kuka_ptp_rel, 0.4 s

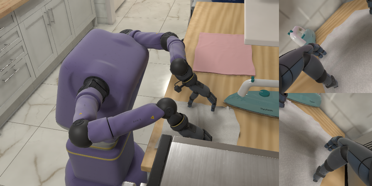R joints -30 109 62 105 86 -66 33, 602 -397 922, 0 0 -100, 100 2 0, 81, tips 17 -8 105, 26 89 106, 7 89 106. L joints 126 -21 -87 55 68 -88 77, 603 -172 922, 1 1 -100, -100 -2 -1, 80, tips 17 7 105, 26 -89 106, 7 -89 106. Torso joints 129. Camera 656 -1144 1730, -25 76 -61, 96 27 -6

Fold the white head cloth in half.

R: PTP_REL {A1 -0.05, A2 0.04, A3 -0.01, A4 -0.18, A5 0.54, A6 0.34, A7 -0.89}
R: GRIP(65.4)
R: SET_thumb({thumb_x -0.1, thumb_y -1.7, thumb_z 0.6})
R: SET_index({index_x 0.0, index_y -4.0, index_z 0.7})
R: SET_middle({middle_x 0.0, middle_y -3.9, middle_z 0.3})
L: PTP_REL {A1 -0.05, A2 1.18, A3 0.37, A4 2.70, A5 0.09, A6 -1.12, A7 1.89}
L: GRIP(59.0)
L: SET_thumb({thumb_x 0.1, thumb_y -3.8, thumb_z 0.2})
L: SET_index({index_x 0.0, index_y 4.5, index_z 0.6})
L: SET_middle({middle_x 0.0, middle_y 1.8, middle_z 0.6})
